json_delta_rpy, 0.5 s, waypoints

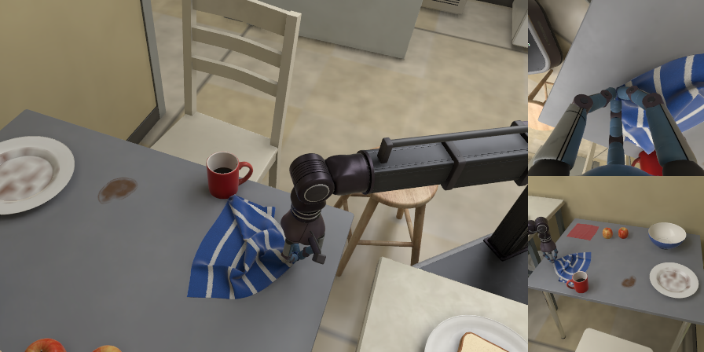R 753 -155 37, 0 0 -100, 79 -61 0, 2, tips 0 -7 148, 9 5 147, -8 5 147. Camera 1090 312 897, -31 -60 -73, -91 41 5

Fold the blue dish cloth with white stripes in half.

{"arm": {"position": {"x": 7.1, "y": 2.6, "z": 13.0}, "rotation": {"roll": -3.9, "pitch": -18.7, "yaw": 0.7}, "grip": 0.03, "thumb": {"thumb_x": 0.0, "thumb_y": 16.4, "thumb_z": -8.7}, "index": {"index_x": -16.8, "index_y": -10.0, "index_z": -10.9}, "middle": {"middle_x": 18.4, "middle_y": -10.1, "middle_z": -11.8}}}
